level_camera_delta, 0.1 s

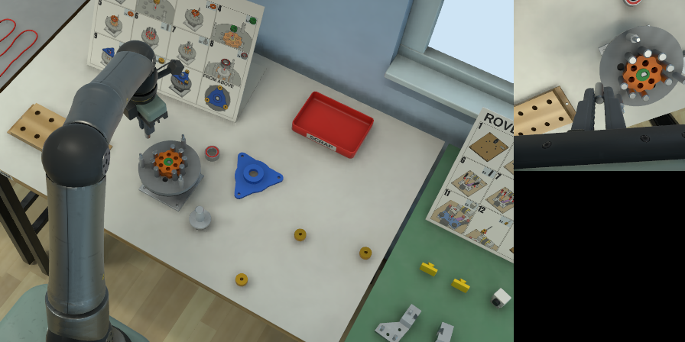R -195 1325 908, 0 100 0, 66 0 -75, 11. Base. Camera 2303, 3 86 52, 100 -3 0

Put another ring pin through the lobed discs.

R529506483500515500489 B500500500
